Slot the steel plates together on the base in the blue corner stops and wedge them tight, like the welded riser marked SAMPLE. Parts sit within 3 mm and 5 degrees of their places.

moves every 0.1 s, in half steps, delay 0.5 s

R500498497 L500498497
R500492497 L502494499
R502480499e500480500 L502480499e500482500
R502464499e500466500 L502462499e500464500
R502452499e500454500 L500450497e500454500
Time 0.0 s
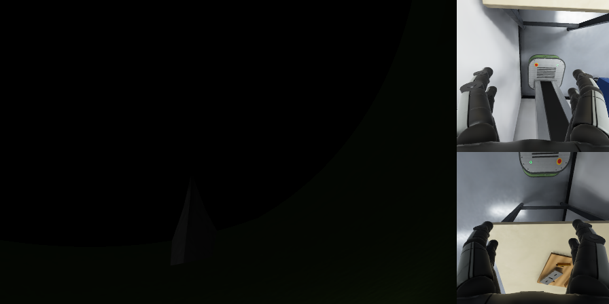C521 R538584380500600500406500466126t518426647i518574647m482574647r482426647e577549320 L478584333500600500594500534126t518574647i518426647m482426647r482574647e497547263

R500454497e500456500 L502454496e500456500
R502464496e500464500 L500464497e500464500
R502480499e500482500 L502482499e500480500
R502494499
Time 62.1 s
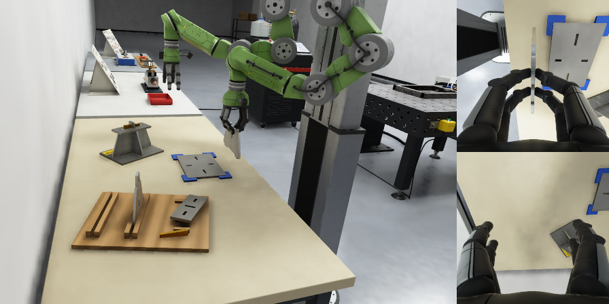C521 R442573629500600500531500405126t518426647i518574647m482574647r482426647e515533617 L511597560500600500405501468000t519508646i518492646m482493646r482508646e575545518

L449494477
L437498471
L426500467500500500500
L424506465
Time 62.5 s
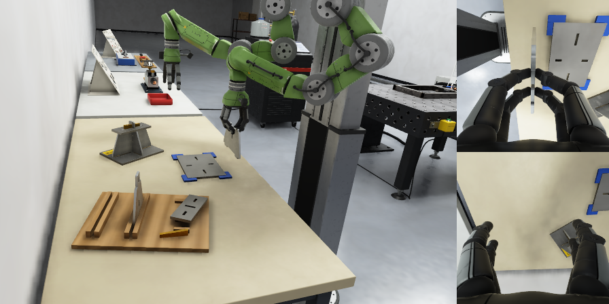C521 R442573630500600500531500405126t518426647i518574647m482574647r482426647e515533617 L511597560500600500405501468000t519508646i518492646m482493646r482508646e575545518

L430512469500498500500
L441514473500498500500
L460512481500500500500
L477506487
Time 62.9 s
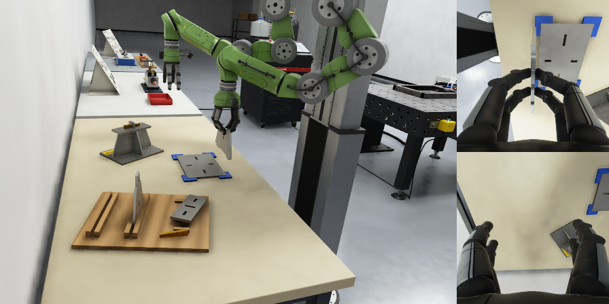C521 R442573630500600500531500405126t518426647i518574647m482574647r482426647e515533617 L502597556501600500405501468000t519508646i518492646m482493646r482508646e569545521

hold
L500496497
hold
hold
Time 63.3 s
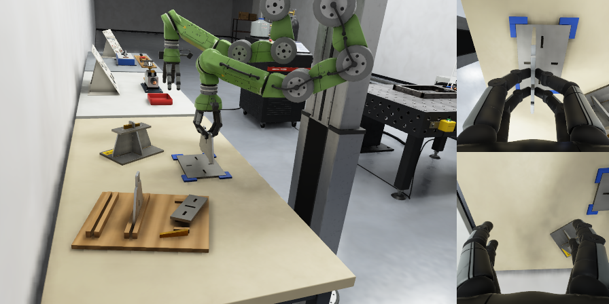C521 R442573630500600500531500405126t518426647i518574647m482574647r482426647e515533617 L486600550503600501405503467000t519508646i518492646m482493646r482508646e558545524

hold
hold
hold
hold
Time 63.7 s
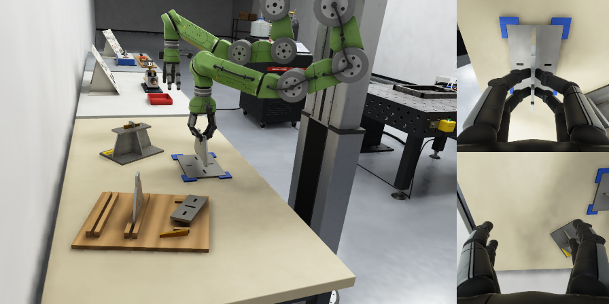C521 R442573630500600500531500405126t518426647i518574647m482574647r482426647e515533617 L483602548502600501405503468000t519508646i518492646m482493646r482508646e555545524

L504502499
L503510500
L503516500
L503514500
L502512499
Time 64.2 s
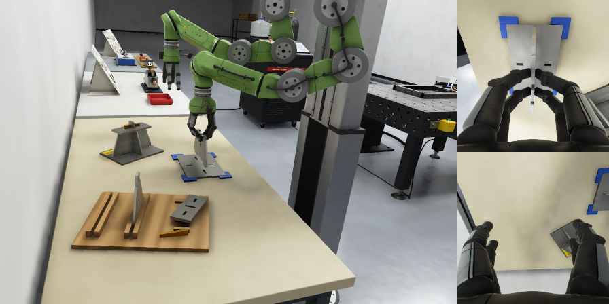C521 R442573630500600500531500405126t518426647i518574647m482574647r482426647e515533617 L483602548502600501405502468000t519508646i518492646m482493646r482508646e555545524

L503508500
L503506500
L504506499
L503508498
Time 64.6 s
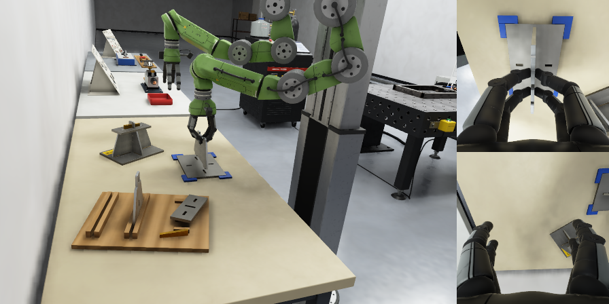C521 R442573630500600500531500405126t518426647i518574647m482574647r482426647e515533617 L483605548502600501405502468000t519508646i518492646m482493646r482508646e555546524

L503508498
L502504499
hold
L503498500
